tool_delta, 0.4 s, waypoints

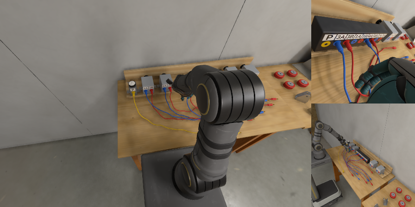R 165 593 454, -10 99 4, 83 6 56, 23, tips 13 22 104, 20 57 105, 6 57 105. Base. Head -9 55. Camera 1553, 0 82 58, 100 0 0

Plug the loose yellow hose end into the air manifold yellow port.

R461615499498491463501t500500500i500500500m500500500 B500500500 E500500
